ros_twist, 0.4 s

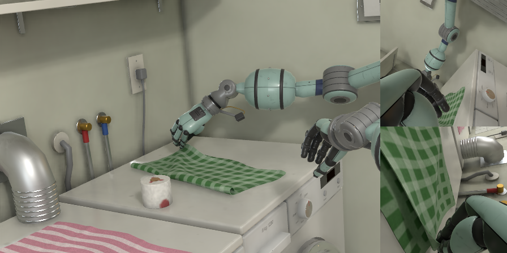R 639 -710 36, 35 -57 -74, 85 53 -1, 0, tips 13 46 124, 22 48 125, 7 52 127, -13 47 122. L 464 -81 125, 29 -50 -81, 32 85 -41, 25, tips 15 -27 124, 21 -67 125, 4 -66 125, -13 -67 122. Camera 893 966 501, -16 -96 -24, -98 19 -10

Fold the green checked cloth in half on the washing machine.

right_twist: {linear: {x: -0.003, y: -0.008, z: 0.006}, angular: {x: 0.00, y: 0.00, z: 0.00}}
right_gripper: {position: 0.000}
right_thumb: {thumb_x: 0.000, thumb_y: 0.000, thumb_z: 0.000}
right_index: {index_x: 0.000, index_y: 0.000, index_z: 0.000}
right_middle: {middle_x: 0.000, middle_y: 0.000, middle_z: 0.000}
right_ring: {ring_x: 0.000, ring_y: 0.000, ring_z: 0.000}
left_twist: {linear: {x: 0.000, y: 0.000, z: 0.000}, angular: {x: 0.00, y: 0.00, z: 0.00}}
left_gripper: {position: 0.025}
left_thumb: {thumb_x: 0.000, thumb_y: 0.000, thumb_z: 0.000}
left_index: {index_x: 0.000, index_y: 0.000, index_z: 0.000}
left_middle: {middle_x: 0.000, middle_y: 0.000, middle_z: 0.000}
left_ring: {ring_x: 0.000, ring_y: 0.000, ring_z: 0.000}
